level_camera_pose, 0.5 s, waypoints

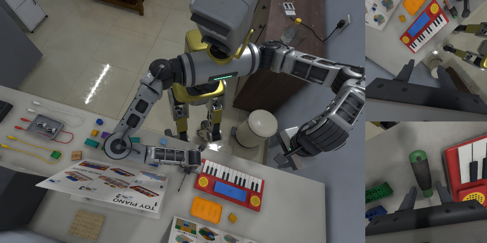R 82 922 152, 0 100 0, 91 0 -41, 50. L 349 581 138, 0 100 0, -27 0 96, 58. Base. Camera 937, 5 92 40, 100 -6 0
R520731288500600500591500459050 L587645284500600500473500596058 B500500500

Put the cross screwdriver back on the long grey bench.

R521713288500600500591500459062
